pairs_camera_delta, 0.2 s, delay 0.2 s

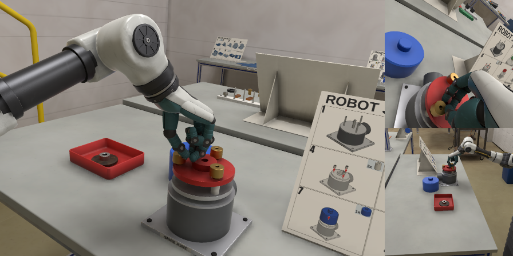R -15 49 561, -6 94 33, 86 -12 49, 0, tips 13 49 118, 24 66 124, 5 60 123, -10 41 63, -22 39 58. Base. Camera 387, 8 -94 -33

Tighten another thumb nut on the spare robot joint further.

position x=-10 y=+1 z=+6 rotation rx=+0.3 ry=-0.9 rz=+0.4 grip=+28 thumb thumb_x=+2 thumb_y=-23 thumb_z=+7 index index_x=+0 index_y=+2 index_z=+1 middle middle_x=+1 middle_y=+6 middle_z=+2 ring ring_x=+0 ring_y=+0 ring_z=+3 little little_x=+0 little_y=+0 little_z=+1 | base forward=+0 left=+0 turn_left=+0.1
